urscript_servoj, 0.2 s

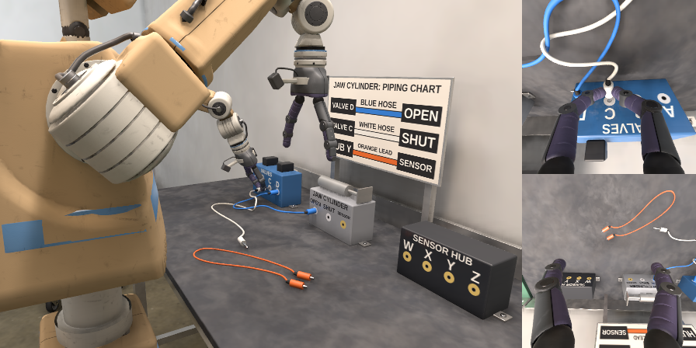R joints 134 -7 -113 67 -84 49 68, 404 -67 290, 0 0 -100, 0 100 0, 126, tips 0 -74 146, 0 74 147. L joints 100 47 -119 75 -46 -2 30, 566 423 59, 45 0 -89, 0 100 0, 7, tips 0 12 146, 0 -12 146. Torso joints 487. Base. Camera -28 -675 426, 46 85 -25, 88 -48 1
servoj([2.3400, -0.1243, -1.9723, 1.1684, -1.4583, 0.8636, 1.1854]) # right
rq_move(0) # right
set_thumb([0.000, -0.074, 0.146]) # right
set_index([0.000, 0.074, 0.147]) # right
servoj([1.7403, 0.8150, -2.0712, 1.3003, -0.8048, -0.0350, 0.5262]) # left
rq_move(241) # left
set_thumb([0.000, 0.012, 0.146]) # left
set_index([0.000, -0.012, 0.146]) # left
set_torso([0.487])
set_base([0.000, 0.000, 0.0000])

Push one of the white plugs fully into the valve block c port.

servoj([2.3397, -0.1253, -1.9741, 1.1662, -1.4580, 0.8648, 1.1839]) # right
servoj([1.7356, 0.8016, -2.0706, 1.2761, -0.8025, -0.0245, 0.5210]) # left
rq_move(255) # left
set_thumb([0.000, -0.002, 0.140]) # left
set_index([0.000, 0.008, 0.136]) # left
set_base([0.000, 0.000, -0.0004])
